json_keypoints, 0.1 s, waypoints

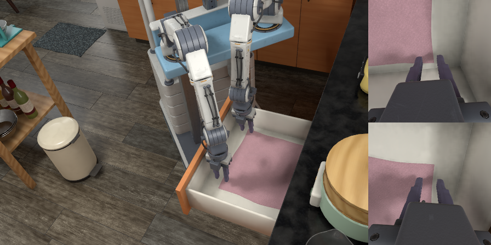R 727 -210 742, 1 0 -100, -72 -69 0, 26. L 559 -34 744, -12 12 -99, -72 -70 0, 26. Camera 1457 -400 1889, -67 9 -74, 31 94 -16
{"right": {"points": [726.4, -209.6, 862.4, 743.4, -193.7, 742.5, 710.6, -225.4, 742.3]}, "left": {"points": [573.2, -48.8, 862.3, 542.5, -50.1, 744.0, 575.7, -17.9, 744.0]}}

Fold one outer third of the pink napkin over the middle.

{"right": {"points": [723.9, -210.0, 832.4, 741.1, -194.0, 712.5, 708.2, -225.8, 712.3]}, "left": {"points": [573.9, -49.9, 832.5, 543.2, -51.2, 714.2, 576.4, -19.0, 714.3]}}
